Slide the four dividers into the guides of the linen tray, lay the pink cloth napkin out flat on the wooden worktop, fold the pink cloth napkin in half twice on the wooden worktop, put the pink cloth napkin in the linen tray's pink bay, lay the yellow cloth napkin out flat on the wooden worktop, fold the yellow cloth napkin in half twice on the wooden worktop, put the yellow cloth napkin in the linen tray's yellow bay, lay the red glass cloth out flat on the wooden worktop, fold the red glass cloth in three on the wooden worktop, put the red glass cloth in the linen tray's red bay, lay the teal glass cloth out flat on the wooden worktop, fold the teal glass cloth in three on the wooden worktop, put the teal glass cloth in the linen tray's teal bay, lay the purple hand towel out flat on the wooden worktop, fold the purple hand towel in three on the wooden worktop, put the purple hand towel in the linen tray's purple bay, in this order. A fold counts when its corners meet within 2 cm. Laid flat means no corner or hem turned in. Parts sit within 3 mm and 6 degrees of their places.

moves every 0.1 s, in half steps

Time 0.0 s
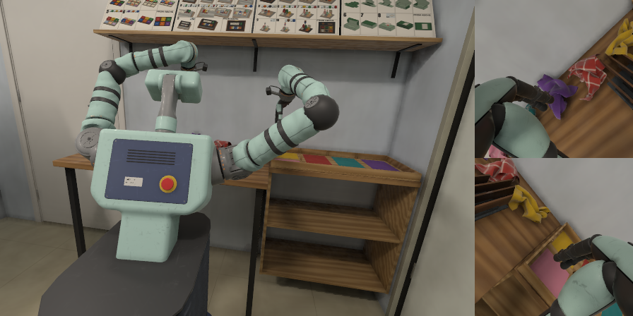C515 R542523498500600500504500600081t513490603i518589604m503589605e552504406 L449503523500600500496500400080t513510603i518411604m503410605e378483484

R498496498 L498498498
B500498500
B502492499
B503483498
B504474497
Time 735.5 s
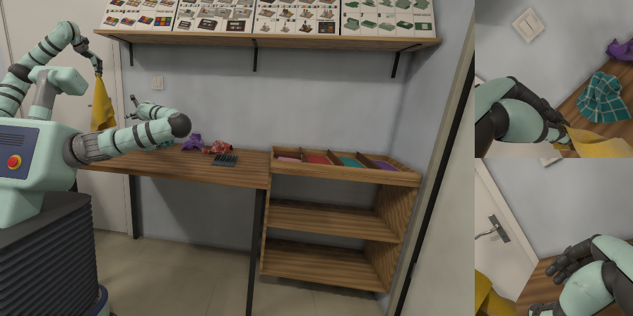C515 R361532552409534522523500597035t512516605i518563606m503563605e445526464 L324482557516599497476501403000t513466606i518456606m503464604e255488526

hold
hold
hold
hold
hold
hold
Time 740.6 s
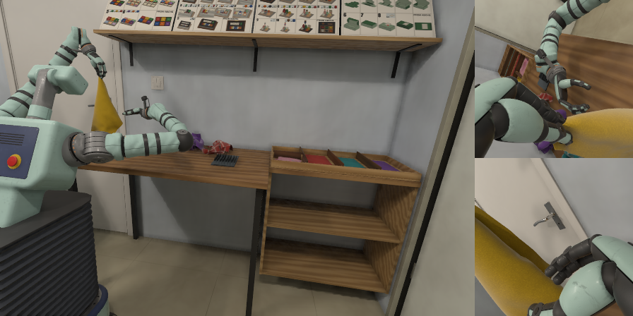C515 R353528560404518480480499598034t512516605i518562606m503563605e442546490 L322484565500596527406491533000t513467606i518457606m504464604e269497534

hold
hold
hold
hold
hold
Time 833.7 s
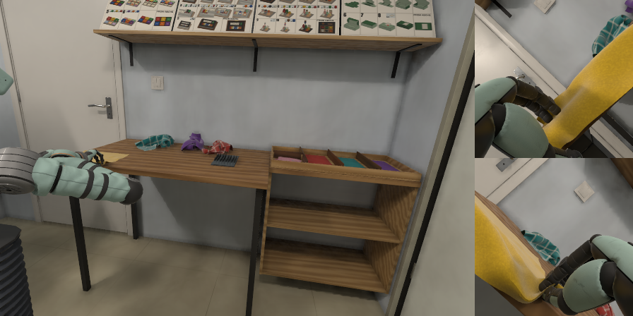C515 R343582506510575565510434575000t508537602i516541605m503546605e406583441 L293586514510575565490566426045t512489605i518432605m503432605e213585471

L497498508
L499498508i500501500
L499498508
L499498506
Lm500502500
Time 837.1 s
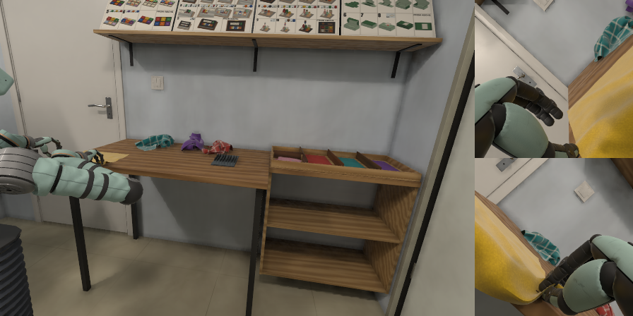C515 R343582506510575565510434575000t508537602i516541605m503546605e406583441 L291572514509582557488558419030t513481604i518440605m503438605e215581474

L526472545484500502500t500497500i500504500m500504500e533468526
L531482557482500504500t500497500i500505500m500504500e535468524
L536490566482500502500t500497500m500504500e539468523
L537496570482500502500t500497500i500505500m500504500e541470521
L537500572482500502500t500496500i500505500m500504500e543472519
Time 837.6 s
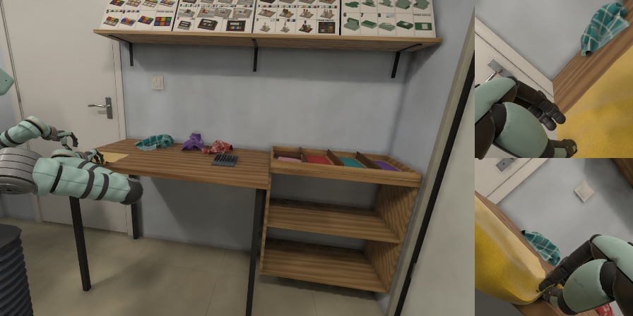C515 R343582506510575565510434575000t508537602i516541605m503546605e406583441 L300570531505591542487542410019t513477604i518446605m504444605e226572481

L537502570484500502500i500504500m500504500e546472517
L538504566486500502500t500496500i500503500m500504500
L536506562490500501500t500496500m500504500
L533508558492502499500t500498500m500502500
L531512557494502501500t500495499i500505499
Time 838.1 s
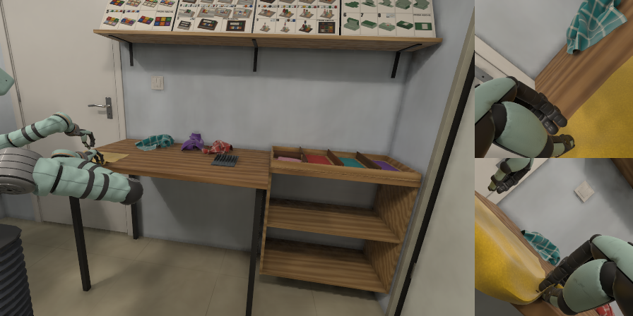C515 R343582506510575565511434575000t508537602i516541605m503546605e406583441 L310572549504596529486529405010t513472604i518450605m504449605e240565484

L529512553496500500500t500499500i500501500m500502500
L526514549494500501500t500497499i500502499m500501499
L521516544494500501500t501491497i499505498m500503499
L516516530t500499500i500501500m500500501
L508514517t500495499i500503499m500502500
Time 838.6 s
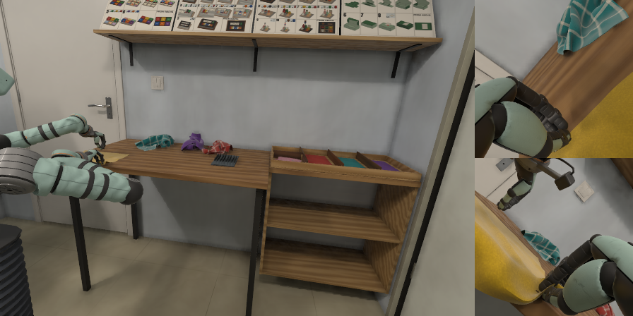C515 R343582506510575565511434575000t508537602i516541605m503546605e406583441 L317576560503597524486524404000t514466603i517455604m504451605e253560485

L503514508t501490496i500506497m500504498
L500512500t499504501i500496501m500500501
L498506498500500500500t499506502m500498501
hold
Lm500499500
hold
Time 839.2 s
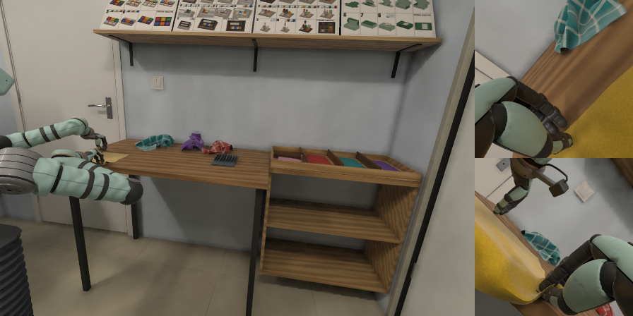C515 R343582506510575565511434575000t508537602i516541605m503546605e406583441 L317579561503597524486525404007t512470604i518451605m504451605e254560484

hold
hold
L498496496
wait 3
L498498496
L498500496
L498500496
L500500496
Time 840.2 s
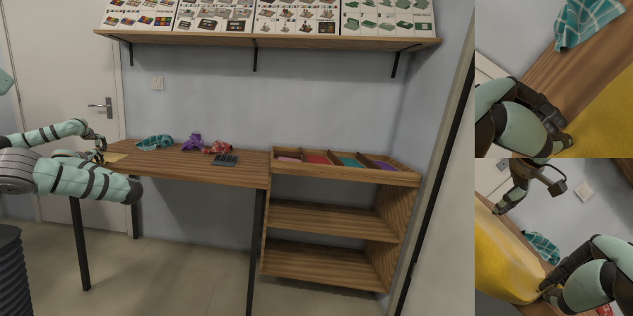C515 R343582506510575565511434575000t508537602i516541605m503546605e406583441 L317580561503597524486524404007t512470604i518451605m504451605e253561484

L500500498
hold
L498498498
L498500496
L498500496
L498502498
L498496498
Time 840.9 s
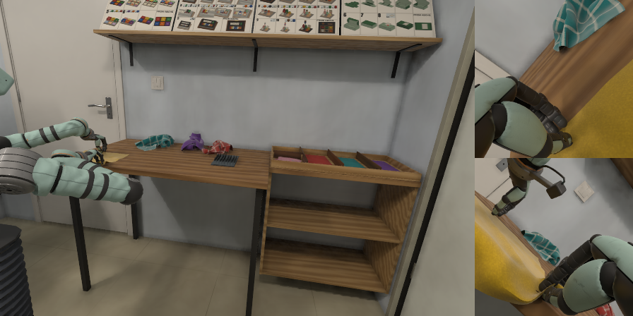C515 R343582506510575565510434575000t508537602i516541605m503546605e406583441 L317581561503597524486525404006t513469604i518451605m504451605e253561484

Lt500502501
hold
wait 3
R498492498 Lt500502500
R498486500
R498482500
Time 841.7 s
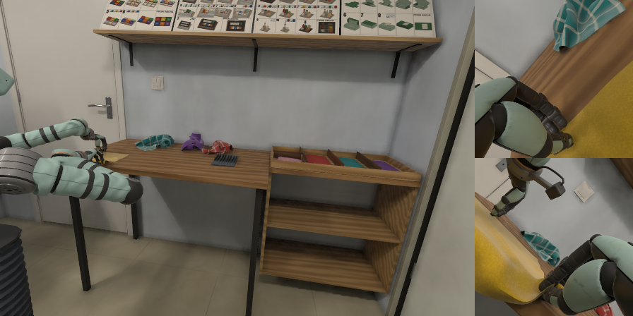C515 R343580506510575565510434575000t508537602i516541605m503546605e406583441 L317581561503597524486524404007t513470604i518451605m504451605e253561484

R500484498
R500490498
Lt500502500
R498496498
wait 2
Lt500501501
L500498498
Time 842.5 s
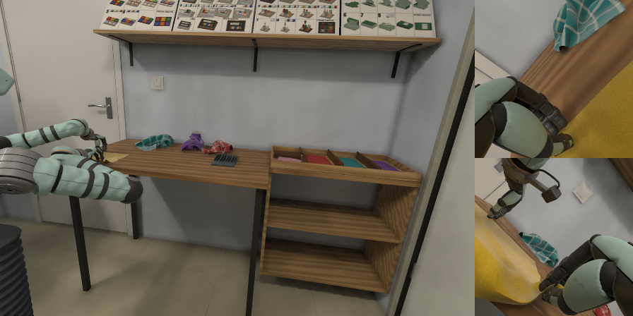C515 R343579506510575565510434575000t508537602i516541605m503546605e406583442 L317581561503597524486525404007t513471604i518451605m504451605e253561484

hold
R500498500 L500498500
R500500504 L500500504
R501498506 L501500508t501501500
R501498508 L501498510
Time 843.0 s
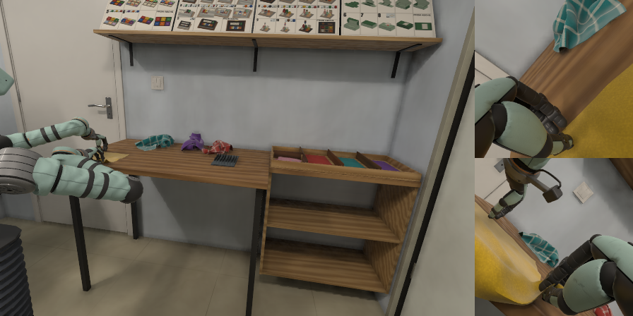C515 R344579507510575565510434575000t508537602i516541605m503546605e406582442 L318580562503597524486524404008t512471605i518451605m504451605e255560484

R501498508 L501498510
R501498508 L501498510t501500500
R501498506 L501498510
R499498506 L501498508
R499498506 L501498508
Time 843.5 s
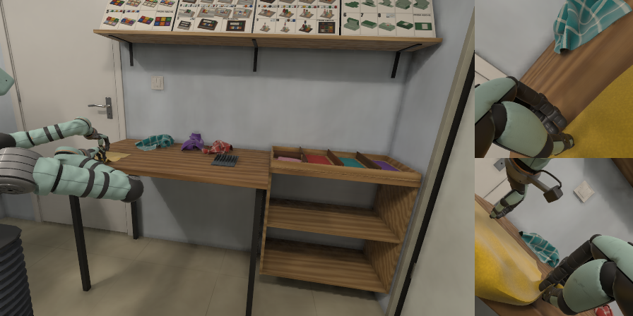C515 R344579509510575565511434575000t508537602i516541605m503546605e406581442 L318580565503597524486524404008t513471605i518451605m504451605e258558484

R501498506 L501498510
R501498508 L501498508
R501498508 L501498508
R501498506 L501498508t500499500
R501498506 L501498508
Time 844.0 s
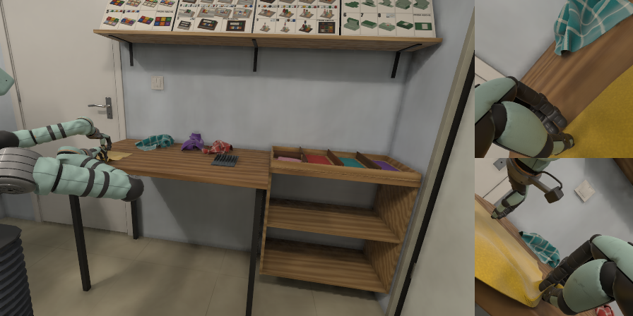C515 R345580512510575565510434575000t508537602i516541605m503546605e406581442 L319580569503597524486524404007t513471605i518451605m504451605e262556483

R500498504 L501498506t499499500
Lt499500500
R498498498
hold
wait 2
L495484491t499503500i500498500m500499500
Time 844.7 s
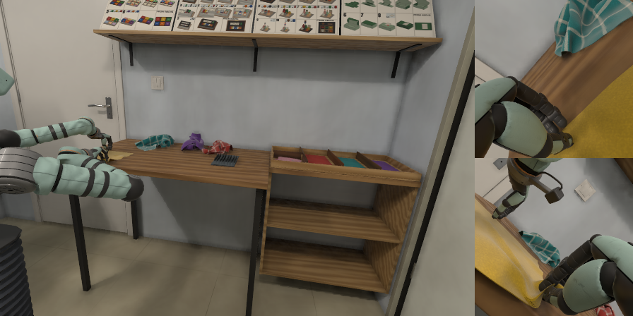C515 R345580513510575565511434575000t508537602i516541605m503546605e406581442 L320581570503597524486524404006t513470604i518451605m504451605e264554483

L494474485t499505500i500497500m500497500
L489470473504500498500t500505500i500496500m500496500
L481472458506500497500t500502500
L469480443510500499500t501504500i500496500m500496500
L464486432512500499500t501502500
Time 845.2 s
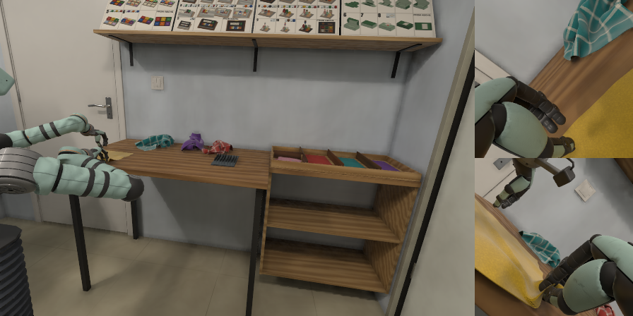C515 R345580513509575565510434575000t508537602i516541605m503546605e406580442 L316574562504595529486530406016t512475604i518446605m503446605e252560485

L461490424514500498500t500505500i500495500m500495500
L460490422514500498500t500502500i500498500m500498500e433538492
L460492422512500499500t500505500i500495500m500495500
L460492420512500499500t500503500i500498500m500498500
L460494422514500498500t500506500i500495500m500495500
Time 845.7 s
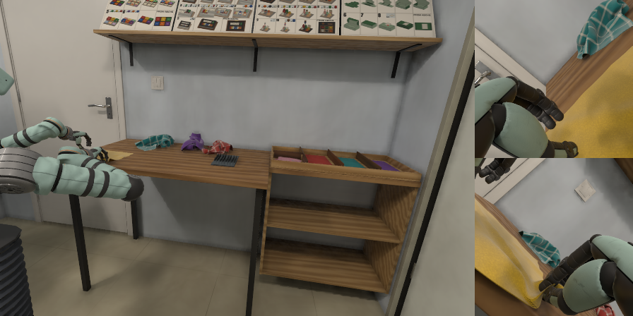C515 R345580513509575565510434575000t508537602i516541605m503546605e407580442 L306572544506591541486542410026t513480604i518441605m503441605e233572482

L463498424514500498500t500502500i500498500m500498500
L469504427514498498500t500505500i500495500m500495500e461530480
L474508431516498498500t500502500i500498500m500498500e465528480
L476512432516500498500t500504500i500496500m500496500
L478514434516500498500i500498500m500498500
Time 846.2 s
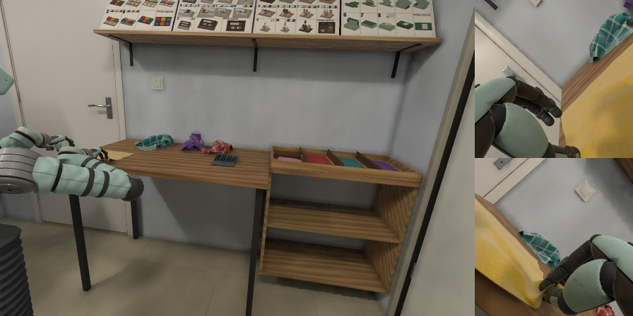C515 R345580513510575565510434575000t508537602i516541605m503546605e407580442 L297573522509582556488557419037t512485604i518436605m503436605e221581476

L479516440518500498500t500504500i500497500m500497500
L482518448516500498500e475526477
L489522461510498499500e484518484
L497524478e492514487
L501522490e493510491
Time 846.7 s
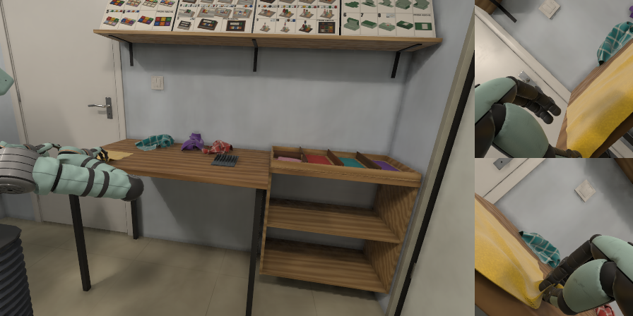C515 R345580513510575565510434575000t508537602i516541605m503546605e406580442 L293579511510575566490566426044t512489604i518433605m503433605e216588470

R500498498 L501518494e493506495
L500510496e496502498
L500502498e496500500
Le498498500
hold
hold
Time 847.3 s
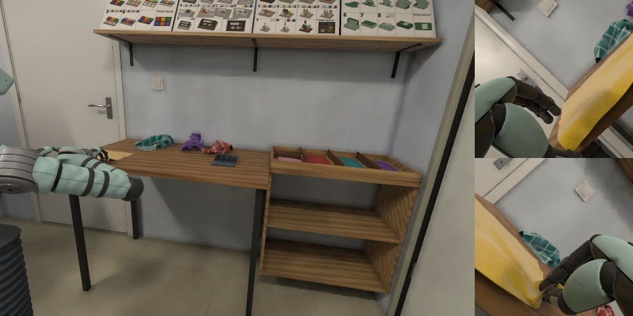C515 R345580513510575565510434575000t508537602i516541605m503546605e406580442 L293582511509575565489566426044t512489604i518433605m503433605e216589469

hold
hold
L502496500
hold
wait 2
L500500498504502500500t500499500
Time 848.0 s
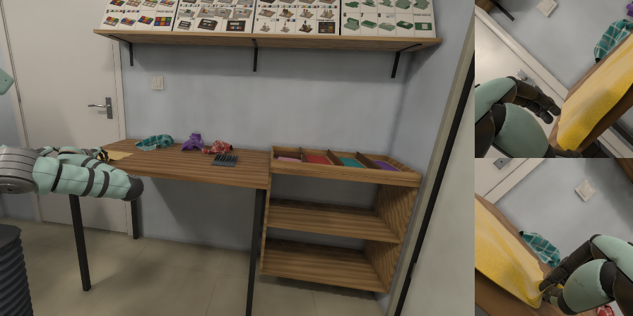C515 R345580513510575565510434575000t508537602i516541605m503546605e406580442 L293582511510575566489566426044t512489604i518433605m503433605e216589469

L500502498508502499500t501498500
L500504498510500499500i500501500m500501500
L500504498514498498500i500502500m500502500
L500504498516500498500t500495500i500503500
L500506498516500498500t500498500i500502500m500502500
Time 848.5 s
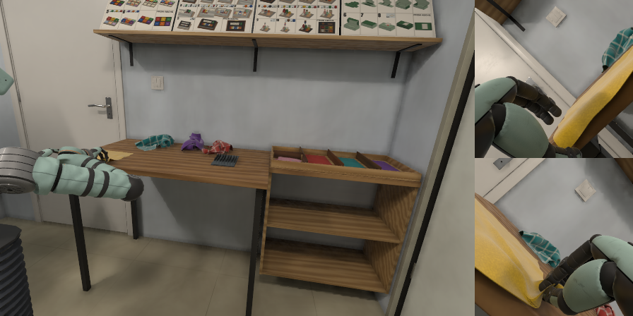C515 R345580513510575565510434575000t508537602i516541605m503546605e406580442 L294584511511566574490575434038t513486604i518435605m503434605e214589468

L500508498516500498500t500496500i500503500
L500508498516500498500t500491498i500506499m500504499
L500508498512500499500t500498500i500501500m500501500
L500506498508500499500t500502500m500501500
L500502498506500499500
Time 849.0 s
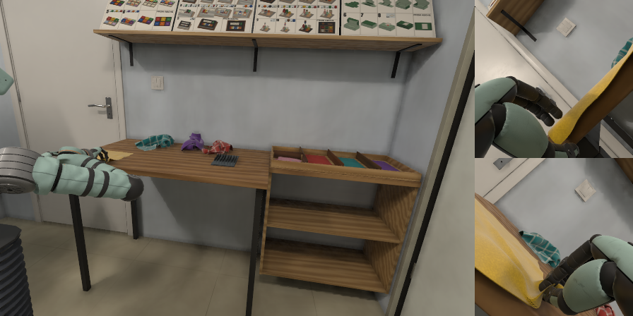C515 R345580513510575565510434575000t508537602i516541605m503546605e406580442 L294586511511558581491582443032t513482604i518438605m503437605e212590467

hold
hold
hold
L500494500t500498500i500501500
L500494502t500493500i500504500m500502500
L500494502t500499500i500501500m500501500
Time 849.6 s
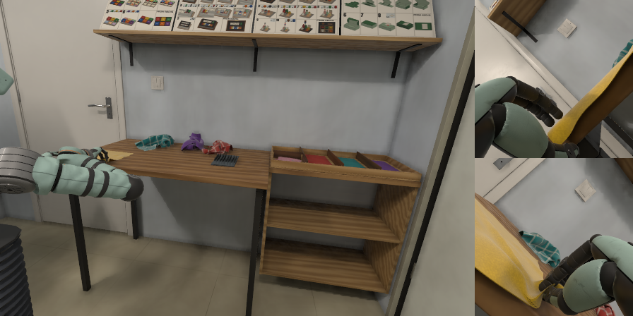C515 R345580513510575565510434575000t508537602i516541605m503546605e406580442 L294586512512557581491582444029t513480604i518439605m503438605e212590467

Lt500494499i500504499m500503499
L498494500t500501500i500501500m500502500
L498494502t500498500i500501500m500501500
L500494502t500493499i500505500m500502500
L500494502t500498500i500503500m500504500
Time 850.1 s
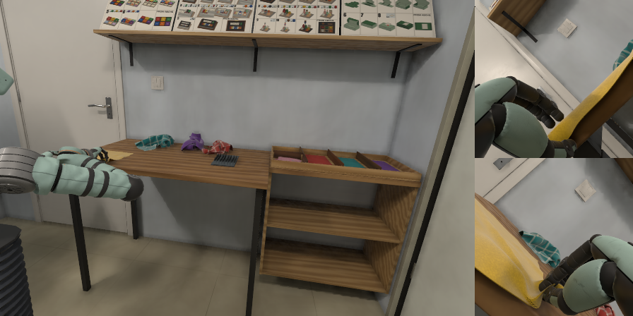C515 R345580513510575565510434575000t508537602i516541605m503546605e406580442 L294585513512557581491582444021t513476604i518443605m503441605e212590467

L500494502t500498500i500501500m500501500
Lt501492499i500505499m500503500
L500494500500500498500t501484495i500510497m500505498e499490508
L500492502t501483494i500511497m500507498e499490508
L500492502i500509497m500506498
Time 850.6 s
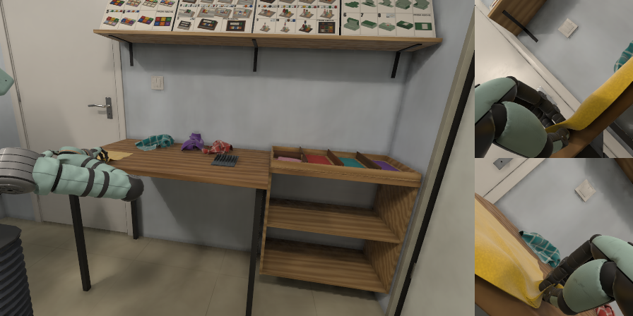C515 R345580513510575565510434575000t508537602i516541605m503546605e406581442 L294584513512557581492582444002t514465601i518452603m503447603e212588468

Lt500495499i500504499m500503500
Lt500501501i500500501m500500501
L500498502t500504502i500497501m500498501
Lt500503502i500499501m500500501
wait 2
Li500501500m500501500
Lt500501500
Lt499506502i500498501m500500501
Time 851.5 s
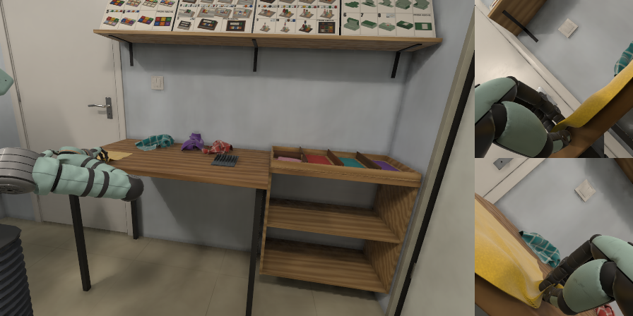C515 R345580513510575565510434575000t508537602i516541605m503546605e406581442 L294584513512557581492582444005t513467603i518451604m503449605e212588468

L500496500t500500501i500499500m500501500
Lt500497500i500501500
L500494498t501494498i500503499
L500492498m500501500
hold
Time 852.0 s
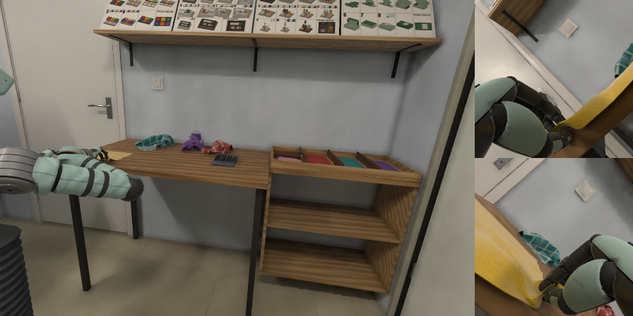C515 R345580513510575565510434575000t508537602i516541605m503546605e406581442 L294583513512557581492582443003t513467603i518452604m504450605e212588469

L500494498m500501500
hold
hold
hold
Lt500498500
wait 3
Lt500498499
L500498498
L500496496
hold
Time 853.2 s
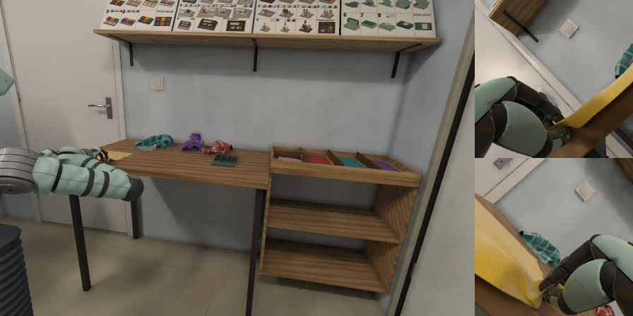C515 R345580513510575565510434575000t508537602i516541605m503546605e406581442 L294583513512557581492582444001t513465603i518453604m504451605e212588468

L498496496
L497496494t500498500i500501500m500501500
L500496496t500497500i499502500
Lt500496499
Lt500494498i500504499m500502499
Lt501493498i500505499m500503499
Lt501492497i500506498
Lt501491497i499507498m500504499
Lt501489496i499508497
Lt501488495m500504498
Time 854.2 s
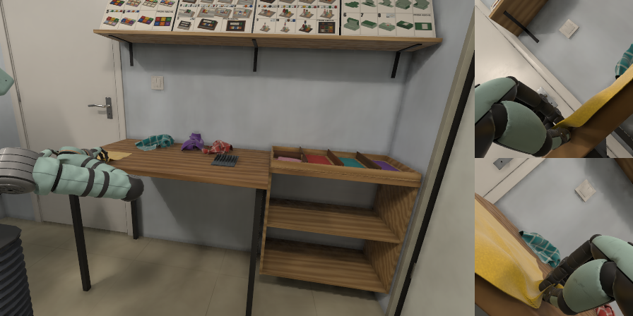C515 R345580513510575565510434575000t508537602i516541605m503546605e406581442 L294583513512557581492582444000t513465603i517453605m503452605e212588468

Lt501486494i500510496m500505498
Lt502485494
Lt502484493i500511495
Lt502483492i499512495m501505497
Lm501506497
hold
R500496496 L498494498498500500500
R499494490502500500500 L496490500494500501500
R496492484 L492486501490500503500m500505498
R496490482504500500500 L488484501488500503500
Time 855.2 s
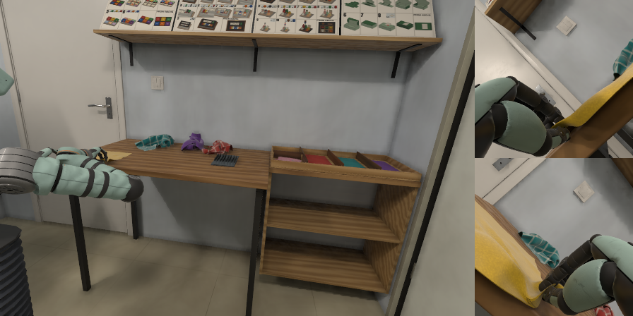C515 R344580511510575566510434574000t508537602i516541605m503546605e406581442 L293581513511561579491580440000t513464603i517453605m504453604e212588469

R498490480 L488484501486500502500
R497490478504500500500 L488482501486500502500
R498490480504500500500 L488482499486498502500
R498490482 L488482499486498502500e497486506
R500486484498502500500i501488495 L490480497486500504500e497484508
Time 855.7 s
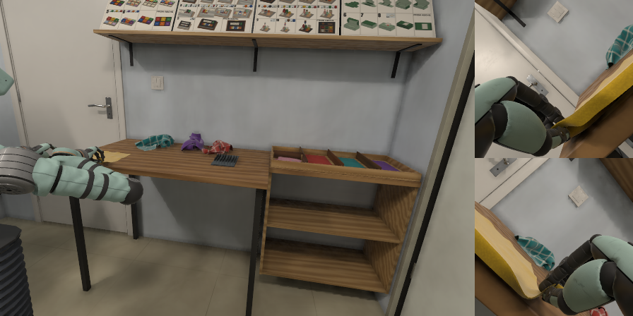C515 R344578506510573568510431572000t508537602i516541605m503546605e406583441 L289578513510571570490571430000t513464603i517453605m504453605e211585470

R503482488494502501500 L489480495486500504500
R503478494490500501500 L494478497486500502500
R502474500486500502500t507517493m500493497e494484517 L496472502486500502500
R503470506484500502500 L497468506486500502500
R505464509482500502500 L497466510484498502500
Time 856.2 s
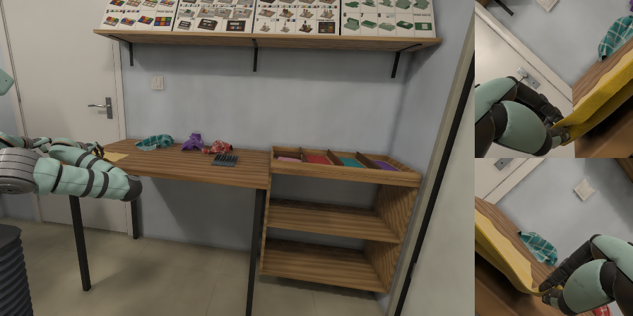C515 R344572506509580560511439579000t507536603i515540604m503546605e404581444 L288572514509580560488560421000t513464603i518453605m504453605e213583472

R506462513480500502500m501492496 L500462516482498504500
R504462520480500502500 L502462520480500504500e525468523
R505462526478502503500 L503464524476500503500
R505464528474500503500 L501466526474498503500
R505468524476500503500 L501470524478500505500
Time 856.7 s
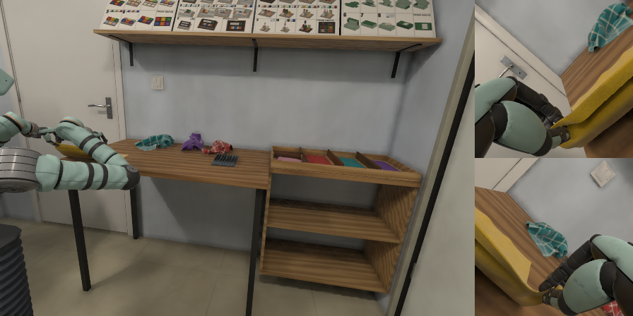C515 R345564511506591542513458590000t507536603i515540604m503546606e399573452 L288564519506591541487542410000t513464603i518453605m504453605e221575478

R504474520484500502500 L500472520484500502500
R503482512490500501500 L500480514490498501500
L498490504
R502494498 L498494498500500500500
hold
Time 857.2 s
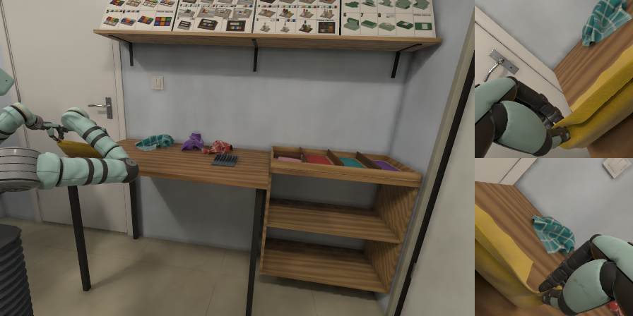C515 R346561514505594534513466593000t507536603i515540604m503546606e398569455 L289560522505594533486534407000t513464603i518453605m504453605e223571481

hold
R500496502496500500500 L500498504496500500500
R501494506490500501500 L501496508490500503500
R503494510484500502500 L501494512486500504500
R504494514480500502500 L504494514482500502500
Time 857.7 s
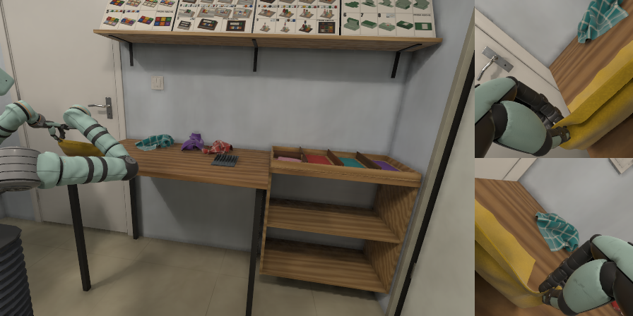C515 R346560515504596529513471595000t507536603i515540604m503546606e397567456 L289560524504596529485529405000t513464603i518453605m504453605e225568482

R502494516478498503500 L504496516478500503500
R502494516478498503500 L502494516478502505500
R502494514478500503500 L502494516480502504500
R502494514478500503500 L504494514478500503500
R502494514476500503500 L504494514478500503500
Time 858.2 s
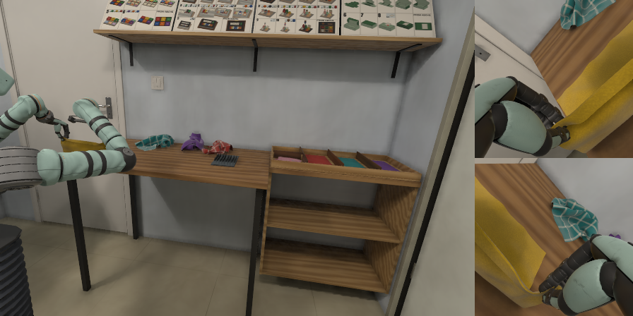C515 R346560520501600506513494599000t507536603i515540604m503546606e393559459 L291560528500600506483506402000t513464603i518453605m504453605e229561484

R502494514478500503500 L504494514478500505500
R501496512478500503500 L501494512478500505500
R501496510478500503500 L501494510480498502500
R501494508484500502500 L501494508484498502500
R501494506490500501500 L501496506488500501500
